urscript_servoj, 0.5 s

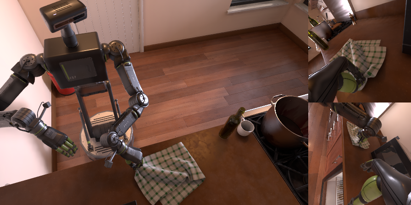R joints 70 47 -54 114 77 -78 4, 470 -132 1082, 7 -5 -100, 57 82 0, 96, tips 15 -12 123, 21 106 124, 4 106 125, -13 107 122, -28 104 102. L joints 62 12 -53 71 9 -107 102, 633 166 975, 20 -3 -98, -39 -92 -5, 0, tips 15 -43 123, 22 -46 124, 7 -51 125, -10 -43 56, -22 -42 51. Torso joints 469. Camera 929 140 1946, -55 20 -81, 30 95 3
servoj([1.2173, 0.8177, -0.9368, 1.9825, 1.3445, -1.3631, 0.0638]) # right
rq_move(0) # right
set_thumb([0.015, -0.012, 0.123]) # right
set_index([0.021, 0.106, 0.124]) # right
set_middle([0.004, 0.106, 0.125]) # right
set_ring([-0.013, 0.107, 0.122]) # right
set_little([-0.028, 0.104, 0.102]) # right
servoj([1.0775, 0.2126, -0.9201, 1.2456, 0.1637, -1.8670, 1.7791]) # left
rq_move(255) # left
set_thumb([0.015, -0.043, 0.123]) # left
set_index([0.022, -0.046, 0.124]) # left
set_middle([0.007, -0.051, 0.125]) # left
set_ring([-0.010, -0.043, 0.056]) # left
set_little([-0.022, -0.042, 0.051]) # left
set_torso([0.469])

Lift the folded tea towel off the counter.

servoj([1.0615, 0.2445, -0.9221, 1.3159, 0.1830, -1.8319, 1.7208]) # left
set_thumb([0.019, -0.070, 0.109]) # left
set_index([0.019, -0.034, 0.118]) # left
set_middle([0.005, -0.036, 0.117]) # left
set_little([-0.021, -0.041, 0.051]) # left
